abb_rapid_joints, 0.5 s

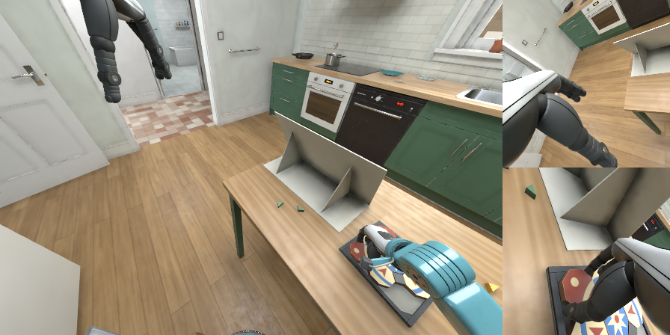R joints 7 40 -17 132 16 -84 42, 417 -267 28, 0 0 -100, 99 -10 0, 36, tips 15 11 124, 15 80 126, 6 44 63. L joints 122 50 -56 114 92 -115 61, 401 236 468, 0 0 -100, -100 0 0, 96, tips 15 12 123, 21 -106 124, 4 -106 125. Torso joints 299. Base. Camera 154 16 541, 73 14 -67, 19 -98 0
T_ROB_R: MoveAbsJ [7.5,40.5,-17.3,131.8,15.8,-84.0,42.5], vmax, fine, tool0;
T_ROB_R: g_MoveTo 36.1;
T_ROB_R: Set_thumb [15.2,11.2,124.2];
T_ROB_R: Set_index [14.9,80.3,125.7];
T_ROB_R: Set_middle [6.2,44.2,63.3];
T_ROB_L: MoveAbsJ [122.4,50.4,-56.3,113.6,92.4,-115.3,61.4], vmax, fine, tool0;
T_ROB_L: g_MoveTo 96.0;
T_ROB_L: Set_thumb [15.2,12.0,123.1];
T_ROB_L: Set_index [21.2,-105.7,124.2];
T_ROB_L: Set_middle [4.1,-106.2,125.3];
Set_torso [298.5];
Set_base [0.0,0.0,0.0];

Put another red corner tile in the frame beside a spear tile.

T_ROB_R: MoveAbsJ [8.0,40.7,-16.9,132.9,16.7,-85.5,42.5], vmax, fine, tool0;
T_ROB_R: g_MoveTo 41.9;
T_ROB_R: Set_thumb [15.1,6.6,124.3];
T_ROB_R: Set_index [14.7,83.5,125.7];
T_ROB_R: Set_middle [6.2,44.3,63.2];
Set_base [-0.1,-0.2,0.0];
